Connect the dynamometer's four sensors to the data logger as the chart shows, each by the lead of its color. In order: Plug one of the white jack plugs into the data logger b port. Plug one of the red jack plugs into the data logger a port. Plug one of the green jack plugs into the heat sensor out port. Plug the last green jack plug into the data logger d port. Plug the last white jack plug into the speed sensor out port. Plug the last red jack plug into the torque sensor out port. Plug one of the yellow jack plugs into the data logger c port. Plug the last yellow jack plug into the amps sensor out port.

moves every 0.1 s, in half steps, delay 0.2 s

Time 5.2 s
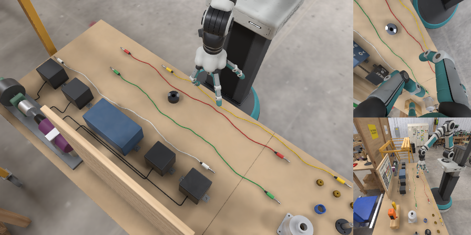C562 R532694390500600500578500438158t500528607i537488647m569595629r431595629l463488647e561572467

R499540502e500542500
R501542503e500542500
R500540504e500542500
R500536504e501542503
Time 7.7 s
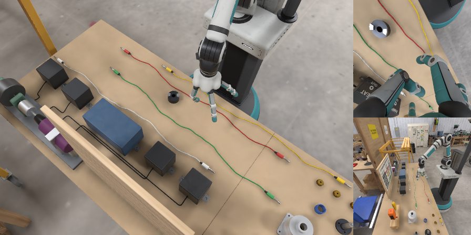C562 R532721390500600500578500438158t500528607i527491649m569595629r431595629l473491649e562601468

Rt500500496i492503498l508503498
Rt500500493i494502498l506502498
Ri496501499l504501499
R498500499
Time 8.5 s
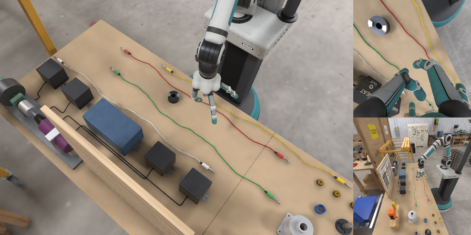C562 R532722386502600499578497438158t500528600i516495647m569595629r431595629l484495646e561602467

R482512402484500483500
R484512399484502483500t500500501
R484510396485502482500t500501502
R484510396485500482500
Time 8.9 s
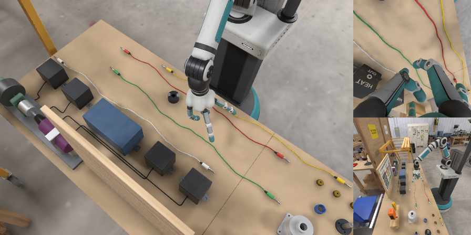C562 R528724366513599490577483439158t500527598i515495646m569595629r431595629l485495646e555608455

R483510401484500483500t500500498
R485508409484502483500t500499498
R488504427487502487500
R494502449489500491500t500500501
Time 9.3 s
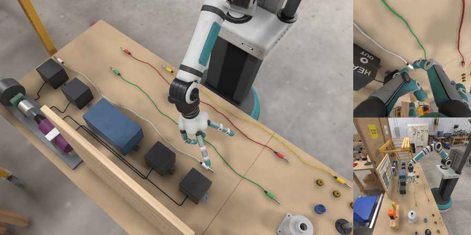C562 R525727344526595481574468440158t500528598i515495646m569595629r431595629l485495646e547619441

R497498475
R499498495497500498500t500501502
Rt500500501
Rt500500498
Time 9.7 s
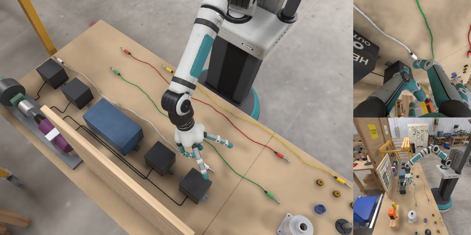C562 R524728334531592475571460442158t500528599i515495646m569595629r431595629l485495646e544627434

R499498502t500499498r501499501
Rr507491508
Rt500500501r507490509
Rr507490508
Rt500501502r508490507
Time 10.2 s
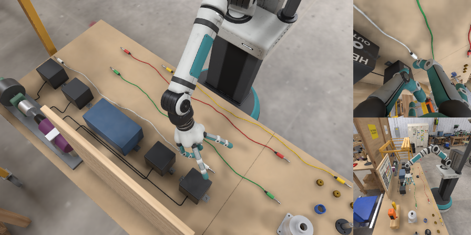C562 R524728334531592475571460442157t500527598i515495646m569595629r433593631l485495646e544627434

Rt500500501r508489507
Rt500500498r508489506
Rt500499498r508489505
Rt500500499r508489505
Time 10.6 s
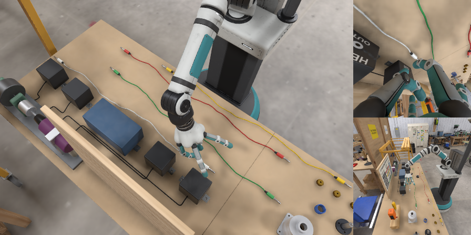C562 R524728334531592475571460442147t500528600i515495646m569595629r442580641l485495646e544627434

Rt500500501r508489504
Rr508488503
Rt500500502r508488503
Rt500500501r508488502
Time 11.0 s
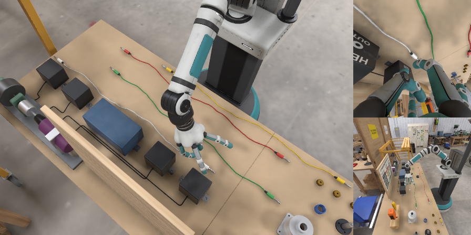C562 R524728334531592475571460442136t500528598i515495646m569595629r452566648l485495646e544627434

R501500503t500500498r508489501
R509514496500504500500r508490501
R521530489500508500500r508490500
R528542484500512500500r506492499
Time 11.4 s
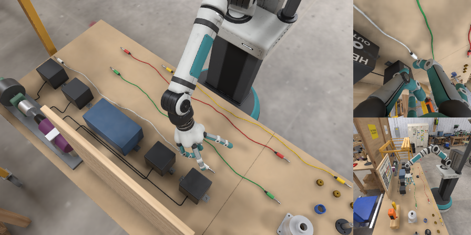C562 R524728334531592475571460442123t500528598i515495646m569595629r463550650l485495646e544627433

R530544481499512502500t500500501r504494499
R527542483498512499500r503495498
R522538487498510499500t500500501r503496498
R513532494t500500501r503496498
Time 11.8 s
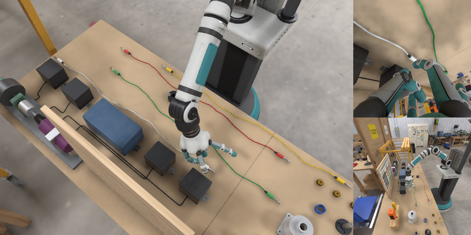C562 R529736330529592473567461437115t500528597i515495646m569595629r470542650l485495646e545630430

R505526499t500500502r503496498
R502522501
R501520503500502500500
R501512503
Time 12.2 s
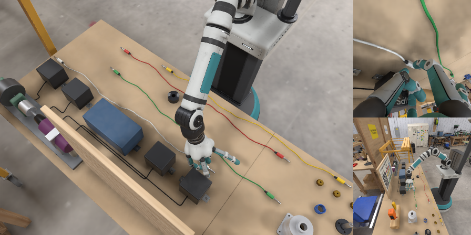C562 R532744328528592471564460434111t500528599i515495646m569595629r473537647l485495646e546633427

Rr500499500
Ri501499501r500498500l499499501
Ri501498502l498498502
Ri502497502l498497502
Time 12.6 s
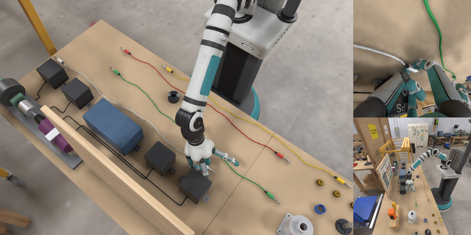C562 R532746328528592471564460434110t500528600i515496646m569595629r475535647l485496646e546634427

Ri502496503r498500500l497496503
Ri503495502r498501500
Ri490502495r498502500l510502495
Ri489503494r498503500l511503494
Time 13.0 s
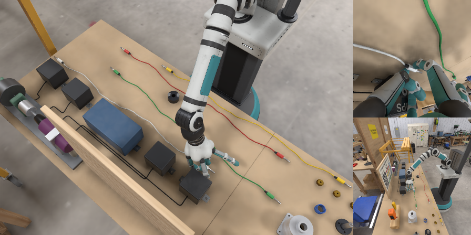C562 R532746328528592471563460434109t500528600i515496647m569595629r475533647l485495647e546634427

Rr498504499
Ri493500496l507500496
Ri493499497r498502500l507499497
Rr498500501
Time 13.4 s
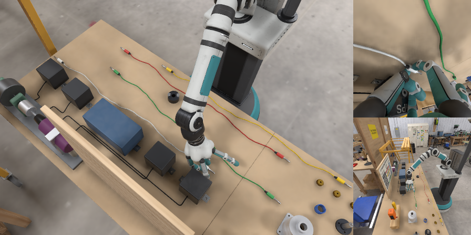C562 R532747328528592471564460434110t500528600i512498645m569595629r475536646l488498645e546634427

Ri494499497r498499501l506499497
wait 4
R503500507500492500500
R507500511500484500500
R511490513501480498500r501499500
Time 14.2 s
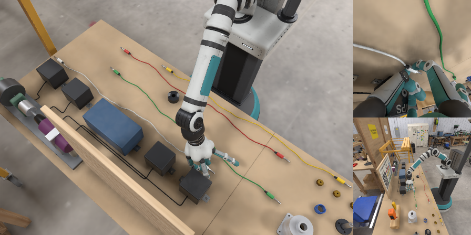C562 R533747328527592471564460434111t500528600i512497645m569595629r474536647l487497645e546634427

R508478514501482498500
R495458516500490500500i493500496
R482442522i492501495
R465434530i491501495l506501497
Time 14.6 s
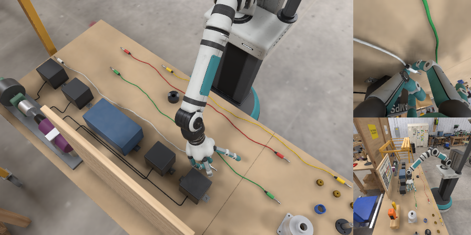C562 R534744330531592475572460443110t500528600i513497645m569595629r474535647l487496645e546632428

R454436537
R458446535
R469462528
R484478514
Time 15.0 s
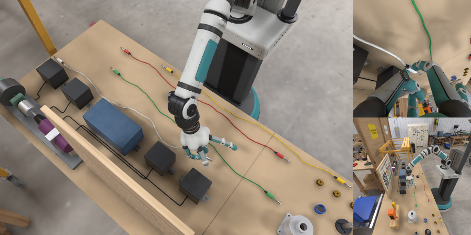C562 R528732335531592475572460443110t500528600i512497644m569595629r474534647l487496646e545627434

R494492506
hold
hold
Rr495508500
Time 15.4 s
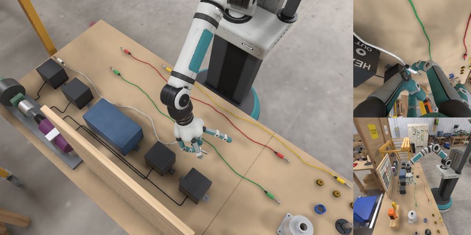C562 R524727339531592475572460443110t500528600i512497644m569595629r474534647l487496646e544624437

Ri491501495r493510501
Rr493510501
Ri490502494r493510500
Rr493510500
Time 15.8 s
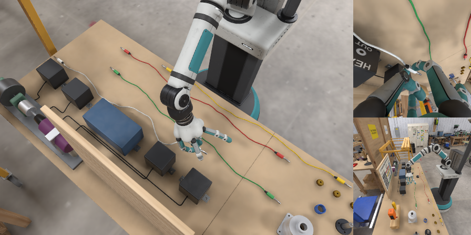C562 R524728339531592475572460443114t500528600i511497644m569595629r471540647l487496646e544624437

Rr493510499
Ri492500495r493510499l508501496
Ri492500496r493510498
Rr493510498
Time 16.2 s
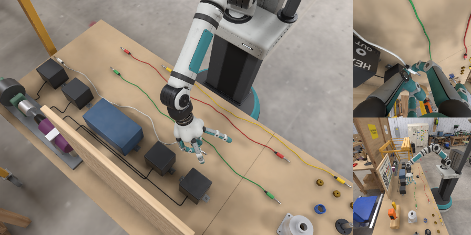C562 R524728339531592475572460443124t500528600i510499644m569595629r462552648l486496646e544624437

Ri493499496r493510497l509502495
Rr493510497
hold
R499498506
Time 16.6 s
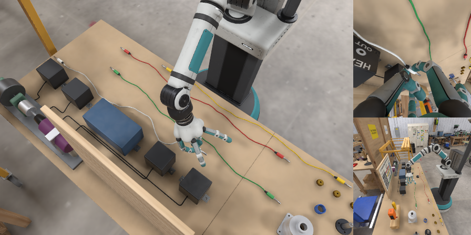C562 R524728339531592475572460443134t500528600i510499644m569595629r454564645l486496646e544624437

R490500524500506500500
R479502546500512500500
R469504570500518500500
R461506586500524500500
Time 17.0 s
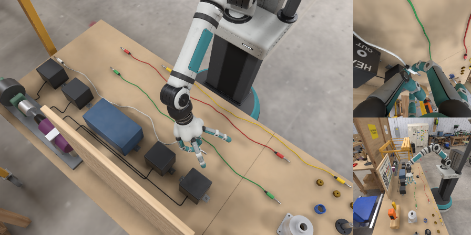C562 R523728340531592475571460442139t500528600i510498643m569595629r449570643l486496646e544623438

R456508595500526500500
R454510598500526500500
R457508598502528501500
R458506599502528501500
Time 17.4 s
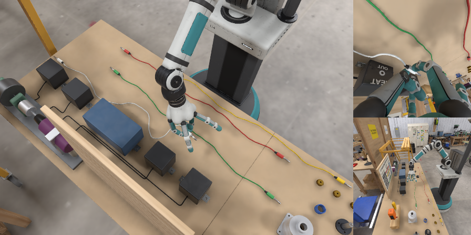C562 R515730357526592470561460431139t500528600i510498643m569595629r449570643l486497646e543615448

R458508599503528499500
R455510597503528499500
R450508582502530501500
R444506564502532501500
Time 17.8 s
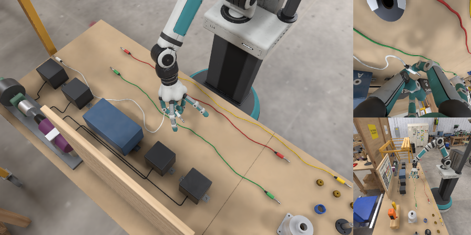C562 R506732378520592466545460420139t500528600i510498643m569595629r449570643l486497646e543609460

R453506539502534501500
R465504516500536500500
R473502502500536500500
R472500499502536501500
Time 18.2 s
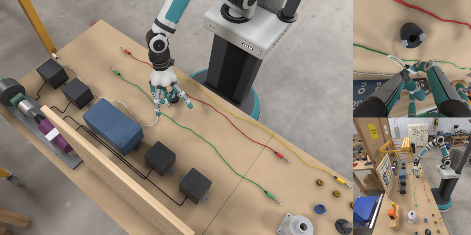C562 R495734391511592463525461411139t500528600i510498643m569595629r449570643l486497646e542607466

R468500495502536501500
R467500492502536501500
R467502489500536500500
R465500488500536500500
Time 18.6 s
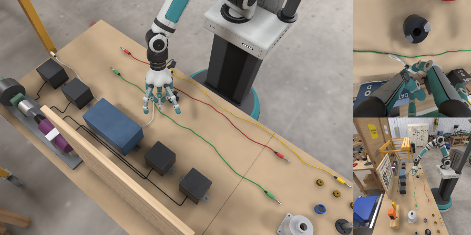C562 R488734391501592461500461408139t500528600i510498643m569595629r449570643l486497646e542607466

R464500490500536500500
R464500490501536503500
R465500488501536503500
R469504490500536500500
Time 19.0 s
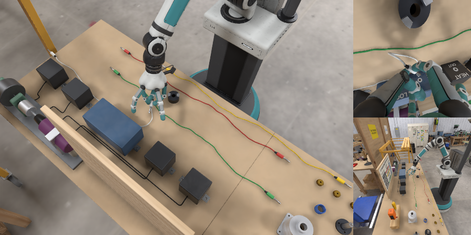C562 R480735388491593463475462411139t500528600i510498643m569595629r449570643l486497646e540608464

R470510491500536500500
R474512493500532500500
R478510494500526500500
R484508495499518502500r493510495
